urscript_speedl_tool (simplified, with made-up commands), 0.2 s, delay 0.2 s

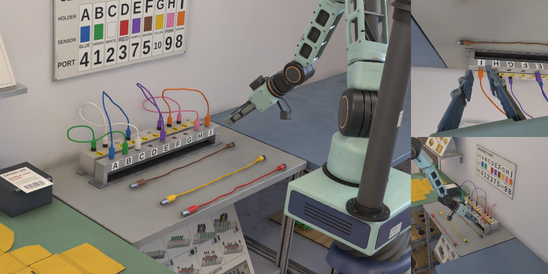R 154 729 1881, -52 71 48, -47 23 -85, 31. Base. Camera 855, 4 39 92, 100 -9 0

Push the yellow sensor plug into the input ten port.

speedl(in_tool([0.060, 0.011, -0.021, -0.10, 0.65, -0.76]), a=5)
rq_move(198)
set_base([0.000, 0.000, 0.00])
